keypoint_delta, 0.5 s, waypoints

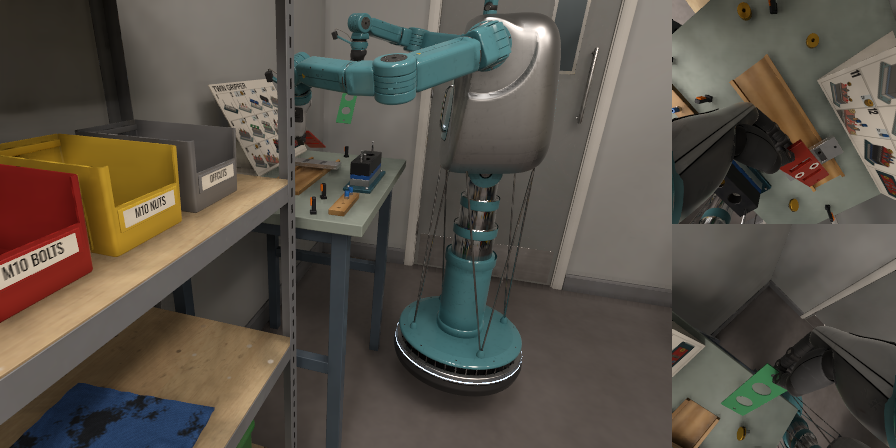R 63 116 1665, -16 84 -51, 26 54 80, 0, tips 15 43 123, 24 48 125, 6 49 125. L -99 220 1254, 10 45 89, 6 -89 45, 0, tips 13 -41 123, 20 -52 125, 5 -52 125. Base. Camera 1210, 1 37 93, 100 -3 0

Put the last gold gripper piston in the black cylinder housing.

R496498503499499499499499498t504522490i494484491m497480485 L498506497500500499500500499t502474487i500517492m500517489 B500500500
